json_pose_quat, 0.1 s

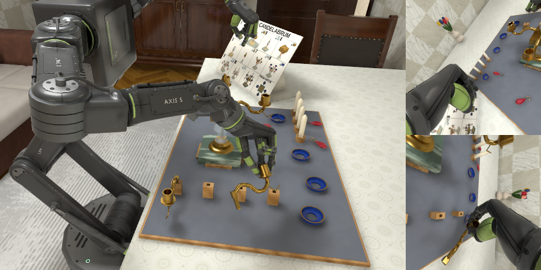R 541 -307 135, 34 -42 -84, 65 75 -11, 10, tips 15 34 123, 23 55 123, 5 65 125, -10 43 56, -22 42 51. L 470 203 283, 0 0 -100, -91 42 0, 0, tips 21 -44 80, 17 -48 124, 6 -43 74, -10 -40 66, -22 -39 60. Base. Camera 484 -920 616, -11 83 -54, 99 14 1
{"right": {"position": [0.541, -0.307, 0.135], "rotation": [0.238, 0.320, 0.906, -0.145], "gripper": 0.010, "thumb": [0.015, 0.034, 0.123], "index": [0.023, 0.055, 0.123], "middle": [0.005, 0.065, 0.125], "ring": [-0.010, 0.043, 0.056], "little": [-0.022, 0.042, 0.051]}, "left": {"position": [0.470, 0.203, 0.283], "rotation": [0.001, 0.539, -0.842, 0.000], "gripper": 0.000, "thumb": [0.021, -0.044, 0.080], "index": [0.017, -0.048, 0.124], "middle": [0.006, -0.043, 0.074], "ring": [-0.010, -0.040, 0.066], "little": [-0.022, -0.039, 0.060]}, "base": [0.000, 0.000, 0.000]}

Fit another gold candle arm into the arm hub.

{"right": {"position": [0.546, -0.323, 0.132], "rotation": [0.230, 0.380, 0.880, -0.169], "gripper": 0.000, "thumb": [0.014, 0.058, 0.113], "index": [0.023, 0.053, 0.123], "middle": [0.005, 0.043, 0.114], "little": [-0.021, 0.042, 0.051]}, "left": {"position": [0.470, 0.204, 0.283], "thumb": [0.022, -0.045, 0.081]}}
